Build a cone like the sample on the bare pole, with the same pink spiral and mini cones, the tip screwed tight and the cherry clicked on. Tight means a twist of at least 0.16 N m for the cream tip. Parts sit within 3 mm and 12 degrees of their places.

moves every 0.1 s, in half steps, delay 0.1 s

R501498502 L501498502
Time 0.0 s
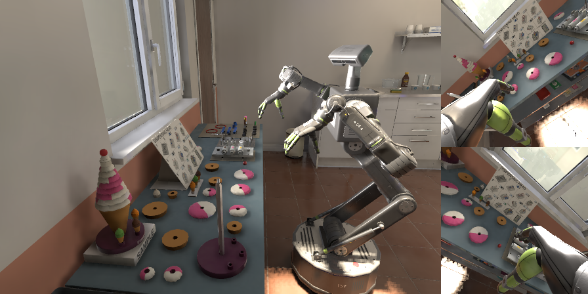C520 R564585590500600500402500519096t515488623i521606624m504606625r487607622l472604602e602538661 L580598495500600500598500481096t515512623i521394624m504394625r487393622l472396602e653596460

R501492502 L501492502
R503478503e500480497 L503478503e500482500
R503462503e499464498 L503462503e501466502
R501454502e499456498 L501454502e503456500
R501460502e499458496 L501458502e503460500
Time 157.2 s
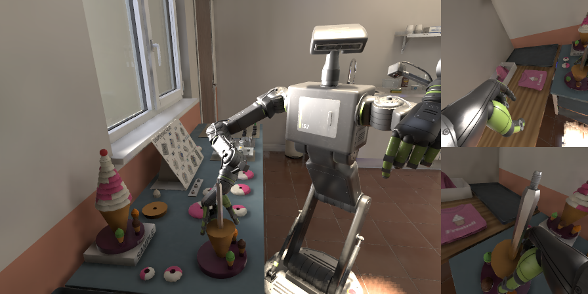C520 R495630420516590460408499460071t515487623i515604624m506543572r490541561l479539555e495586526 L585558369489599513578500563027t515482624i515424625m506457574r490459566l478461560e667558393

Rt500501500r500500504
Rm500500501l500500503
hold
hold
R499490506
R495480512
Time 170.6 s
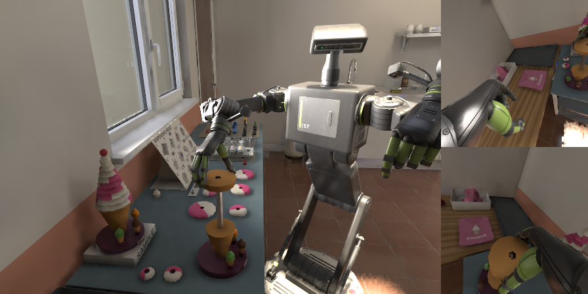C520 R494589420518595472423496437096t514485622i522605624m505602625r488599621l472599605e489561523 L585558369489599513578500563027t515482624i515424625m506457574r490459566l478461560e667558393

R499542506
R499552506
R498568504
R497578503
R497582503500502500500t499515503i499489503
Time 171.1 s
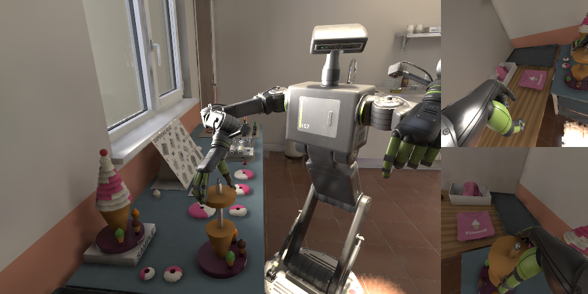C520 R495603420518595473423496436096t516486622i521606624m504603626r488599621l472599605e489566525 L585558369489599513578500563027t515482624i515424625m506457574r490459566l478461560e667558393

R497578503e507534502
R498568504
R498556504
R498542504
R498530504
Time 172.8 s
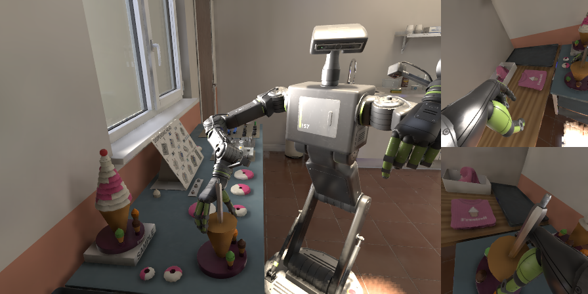C520 R494626421518595473422496437096t516483621i522607623m505604626r488601621l472601604e492578526 L585558369489599513578500563027t515482624i515424625m506457574r490459566l478461560e667558393

Rt501499499l500508495
Rt502501500
R501496502t500501500i499500500m499501499
R503496500t501500500
Rt501500500
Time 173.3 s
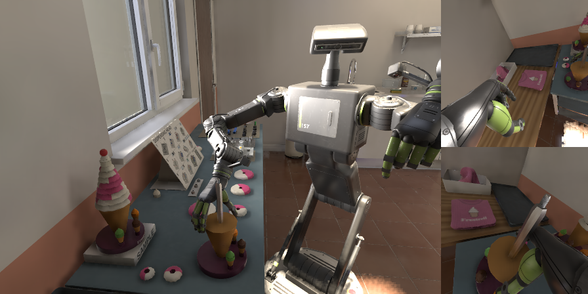C520 R494626420517595473422496437096t517480619i522613620m504613622r488614618l472611598e492578526 L585558369489599513578500563027t515482624i515424625m506457574r490459566l478461560e667558393

R500498503t499501500
Rt498501500
hold
R498494504t499494497i500507495m500507495r500507495l500505496
R498486507t499492496
R495474512t500494496l500505496
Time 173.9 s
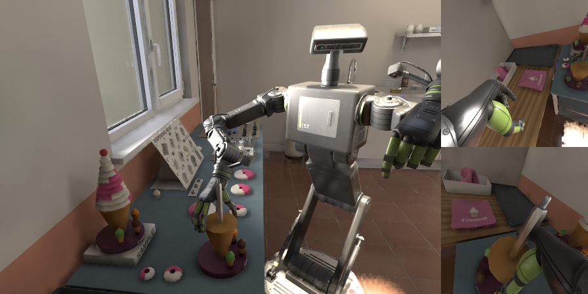C520 R494625420517595473423496437096t515478618i521616618m504617618r488617615l472613596e492578526 L585558369489599513578500563027t515482624i515424625m506457574r490459566l478461560e667558393

R489462522500498500500t499498498m500502499
R484458534500490500500t500499499
R479460543500482500500e483472545
R475470552499472498500e483470555
R472482557499464498500
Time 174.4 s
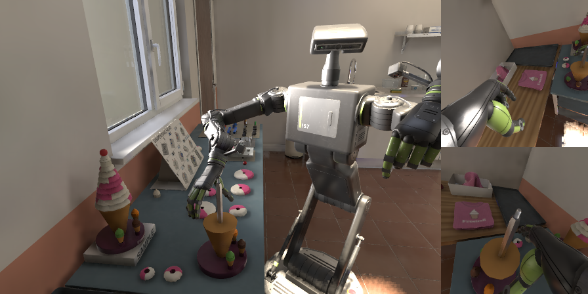C520 R490616428520595475429496430096t515474615i521620615m504621616r488621613l472616593e488571537 L585558369489599513578500563027t515482624i515424625m506457574r490459566l478461560e667558393

R470492561500460500500
R469500564500460500500
R470504561500462500500
R471510560500462500500
R471514560499462498500
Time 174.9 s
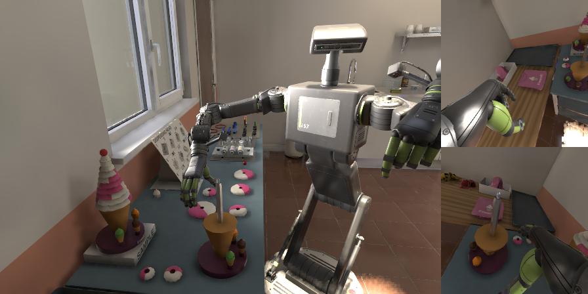C520 R483615443528595483456497410096t515473615i521620615m504621616r488621613l472616593e487569549 L585558369489599513578500563027t515482624i515424625m506457574r490459566l478461560e667558393

R470518561499460498500
R469520564498456501500
R469524567498454501500
R469530572500450500500
R468536575500446500500
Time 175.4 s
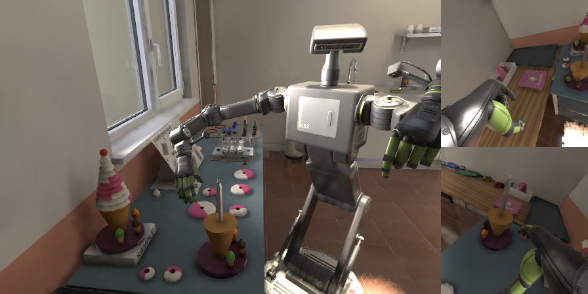C520 R474622463534594496499496400096t515473615i521620615m504621616r488621613l472616593e488574556 L585558369489599513578500563027t515482624i515424625m506457574r490459566l478461560e667558393

R470538577498446501500
R471540575500446503500e498504466
R477544570501448502500
R484542560501454502500
R494542546501464502500
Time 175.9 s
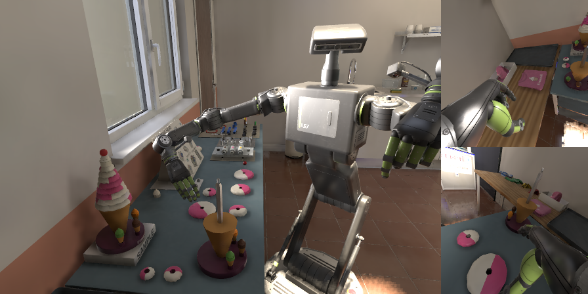C520 R466633483532594512546495412096t515473615i521620615m504621616r488621613l472616593e489577547 L585558369489599513578500563027t515482624i515424625m506457574r490459566l478461560e667558393

R501542533503474503500
R506536521501484502500
R509524511
R507512505
R503504503501500502500
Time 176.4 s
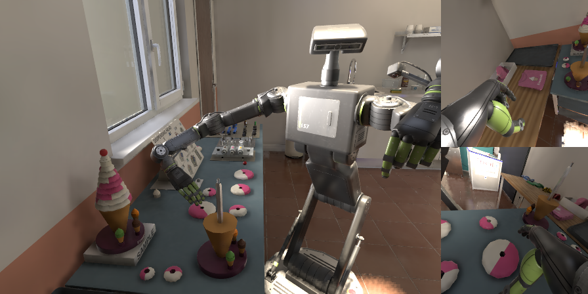C520 R467642490529594518561496421096t515473615i521620615m504621616r488621613l472616593e490580544 L585558369489599513578500563027t515482624i515424625m506457574r490459566l478461560e667558393

hold
hold
hold
hold
R506502501
R513508500
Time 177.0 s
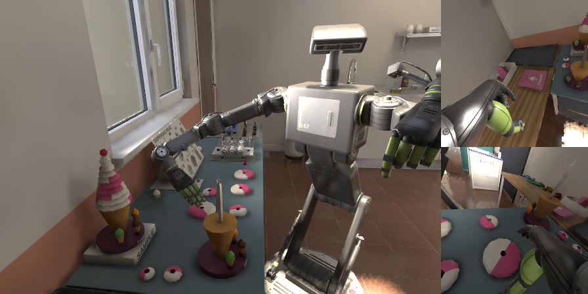C520 R467643490529594518561497421096t515473615i521620615m504621616r488621613l472616593e490580544 L585558369489599513578500563027t515482624i515424625m506457574r490459566l478461560e667558393

R520516499
R526524500
R527530498
R524534498
R514534499
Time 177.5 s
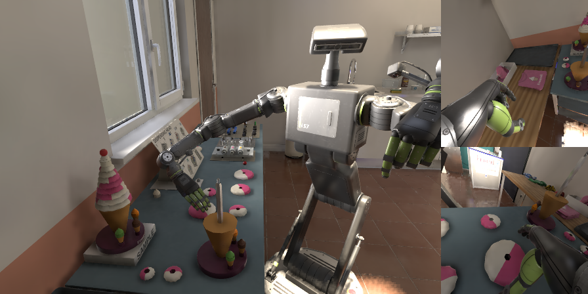C520 R473650489529594518561497421096t515473615i521620615m504621616r488621613l472616593e491584547 L585558369489599513578500563027t515482624i515424625m506457574r490459566l478461560e667558393

R507530499
R503524500
R501520502
R501514502
R501510502
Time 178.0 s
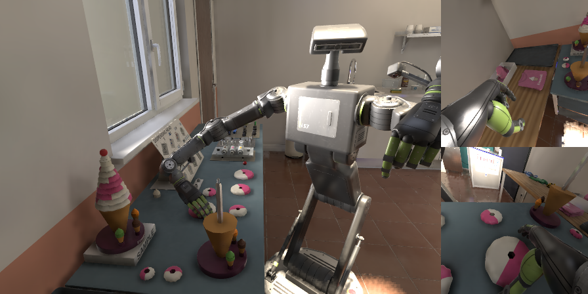C520 R474657489529594518561496421096t515473615i521620615m504621616r488621613l472616593e493588544 L585558369489599513578500563027t515482624i515424625m506457574r490459566l478461560e667558393

hold
hold
hold
Rt500505503i500496503m500495503r500496503l500495504
hold
Ri500495503m500496503r500496503l500495504
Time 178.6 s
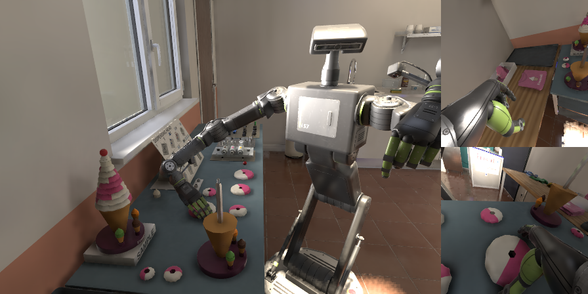C520 R474658489529594518561496421096t515477617i521617617m504617619r488618615l473610598e493588544 L585558369489599513578500563027t515482624i515424625m506457574r490459566l478461560e667558393

Rt500502501i500495503m500496503r500496503l499491506
Rt500502501i500496503m500496503r500495503
Rt500502501i500496502m500495503r500495503
Rt500503502i500495503m500495503r500495503l500496502
Rt500503502i500495503m500495503r500495503l501496502
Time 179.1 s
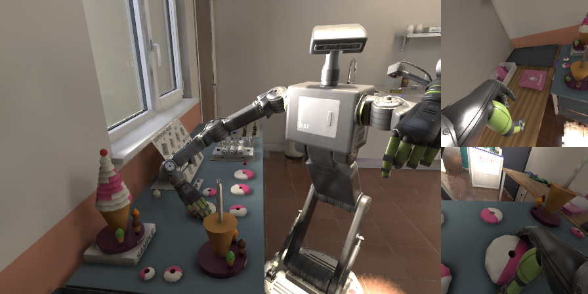C520 R474658489529594518561496421096t515481619i521610621m504611623r488611619l472600605e493588544 L585558369489599513578500563027t515482624i515424625m506457574r490459566l478461560e667558393

Rt500505503m501500500r500495502l500496502
Rt500501500i500494502m500501499r500495501l500495502
Rt500504501i500498501m500497501r500495501l500505498
Rt500509502i500496501m500495501
Rm500496501r499498500
Rt500507502i500495502m500496501
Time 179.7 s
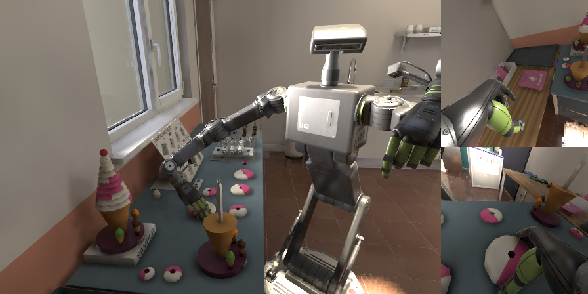C520 R474658489529594518561496421096t515484621i521608623m504610624r488606621l472600605e493588544 L585558369489599513578500563027t515482624i515424625m506457574r490459566l478461560e667558393

Rt499507502i500493502m500494501r500498501
Rt498508502r500497501
Rt498509502i499492502m500493501
Ri501505498
Ri502506497
Ri503507498m501493502
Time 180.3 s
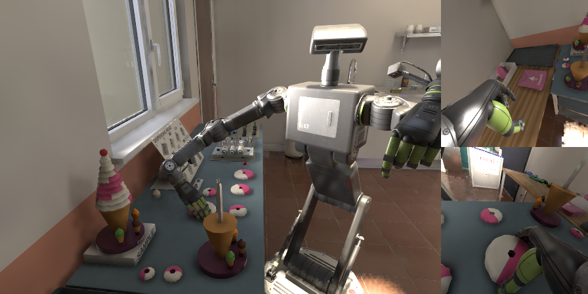C520 R474658489529594518561496421096t516485622i521609623m504611623r488606621l472602604e493588544 L585558369489599513578500563027t515482624i515424625m506457574r490459566l478461560e667558393

Rt498507502i502506497m501492502r500496501
Ri500507497
Ri499506497
hold
hold
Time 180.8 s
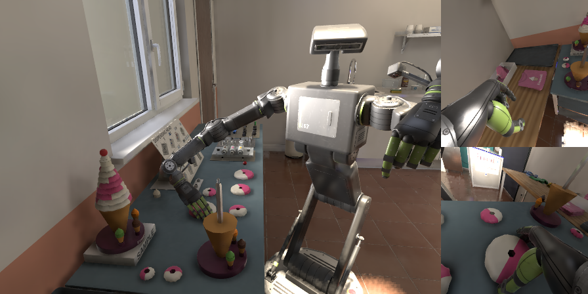C520 R474658489529594518561496421096t516485621i523619618m504611624r488605621l472602604e493588544 L585558369489599513578500563027t515482624i515424625m506457574r490459566l478461560e667558393

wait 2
R501492504
R501480502
R503460495500502500500e489478512
R504444489500506500500
R505442488499518498500
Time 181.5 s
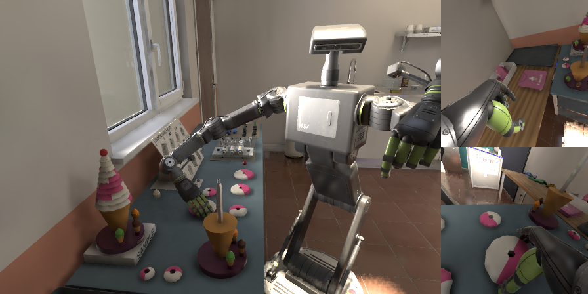C520 R474650487529594518559497420096t515485621i523619618m504610624r487605621l472602604e491584548 L585558369489599513578500563027t515482624i515424625m506457574r490459566l478461560e667558393

R506444485499528498500
R508444481502540499500
R508440475500548497500
R508438472499554498500
R510438468499556498500
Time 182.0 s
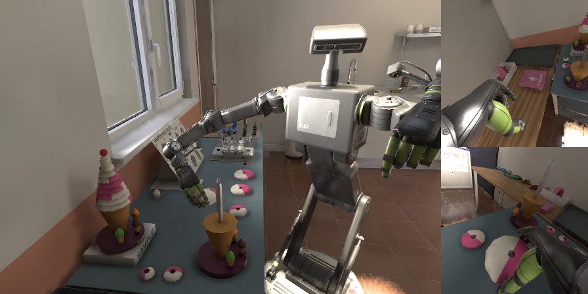C520 R476635480534594506524497403096t515485621i523619618m504610624r487605621l472602604e491578562 L585558369489599513578500563027t515482624i515424625m506457574r490459566l478461560e667558393

R512438464499556498500e501466543
R512440464499556498500
R512446464500554500500
R513450466499552498500
R512452467499548498500
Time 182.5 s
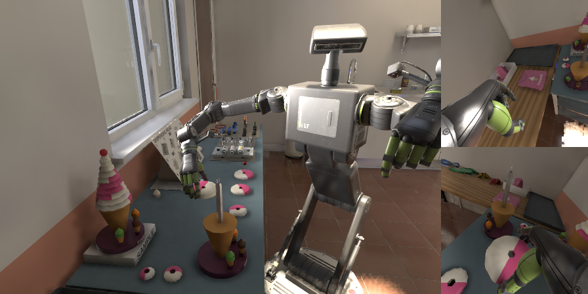C520 R479622470532594489477497403096t515485621i523619618m504610624r487605621l472602604e491571570 L585558369489599513578500563027t515482624i515424625m506457574r490459566l478461560e667558393

R512454470500544497500
R512456470500542497500
R513458469502544499500
R515454465500548500500
R515448462499552498500
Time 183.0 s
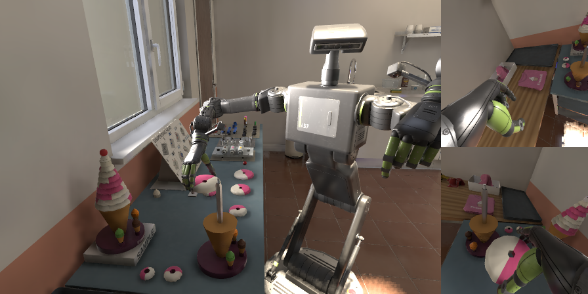C520 R481610461525594477439497421096t515485621i523619618m504610624r487605621l472602604e489566568 L585558369489599513578500563027t515482624i515424625m506457574r490459566l478461560e667558393

R514444460499554498500
R514444460500556500500
R515444459502558499500e488482409
R515444459502558499500e493476400
R515446465500552500500e500474402
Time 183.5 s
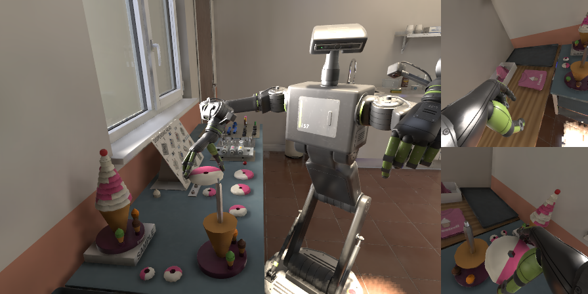C520 R484594447508594466405496468096t515485621i523619618m504610624r487605621l472602604e486563545 L585558369489599513578500563027t515482624i515424625m506457574r490459566l478461560e667558393

R513450469500546500500
R511456473502536499500
R510458474502526499500
R506470482502514499500
R505480491500506500500
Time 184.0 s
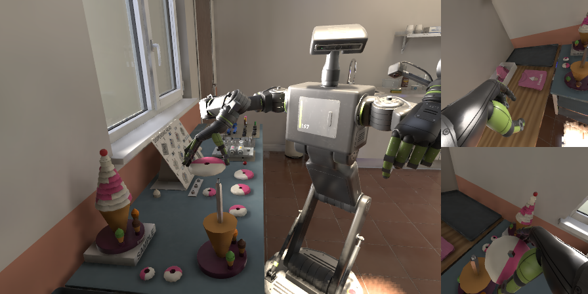C520 R487582439497594466400497498096t515485621i523619618m504610624r487605621l472602604e488557526 L585558369489599513578500563027t515482624i515424625m506457574r490459566l478461560e667558393

R503488497
hold
R500496503
R500496503
hold
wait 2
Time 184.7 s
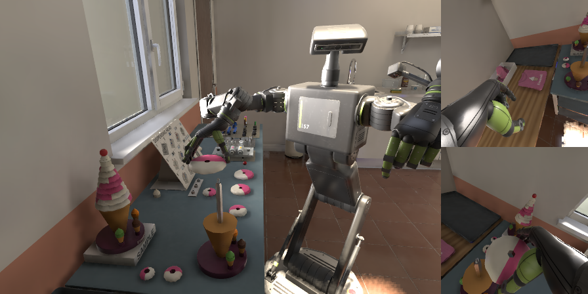C520 R487581438497594466400496499096t515485621i523619618m504610624r487605621l472602604e489556525 L585558369489599513578500563027t515482624i515424625m506457574r490459566l478461560e667558393

hold
hold
R499498506
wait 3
R503498497
R507498489
R514498476498500501500
